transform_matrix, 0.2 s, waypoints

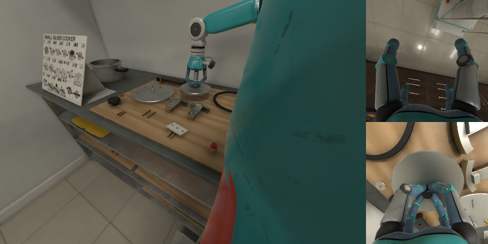R 355 -604 74, 0 0 -100, 94 34 0, 16, tips 0 -12 122, 13 0 123, 0 17 123, -16 0 123. L 299 297 161, 0 0 -100, -50 -87 0, 126, tips 0 73 123, 73 0 123, 0 -73 123, -73 0 123. Base. Head -60 38. Camera 119 -75 296, 39 -68 -62, -87 -50 0
right matrix: -0.344 0.939 -0.001 0.355 0.939 0.344 -0.004 -0.604 -0.003 -0.002 -1.000 0.074; gripper: 0.016; thumb: 0.000 -0.012 0.122; index: 0.013 0.000 0.123; middle: 0.000 0.017 0.123; ring: -0.016 0.000 0.123
left matrix: 0.866 -0.499 0.000 0.299 -0.499 -0.866 0.003 0.297 -0.001 -0.002 -1.000 0.161; gripper: 0.126; thumb: 0.000 0.073 0.123; index: 0.073 0.000 0.123; middle: 0.000 -0.073 0.123; ring: -0.073 0.000 0.123
base: 0.000 0.000 0.000
head: -1.046 0.662

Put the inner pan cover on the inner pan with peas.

right matrix: -0.344 0.939 -0.002 0.352 0.939 0.344 -0.003 -0.605 -0.003 -0.003 -1.000 0.101; gripper: 0.001; thumb: 0.000 -0.001 0.116; index: -0.005 0.002 0.112; middle: -0.002 -0.004 0.111; ring: 0.005 0.002 0.111
left matrix: 0.866 -0.499 0.000 0.299 -0.499 -0.866 0.002 0.298 -0.001 -0.002 -1.000 0.161
head: -1.044 0.663
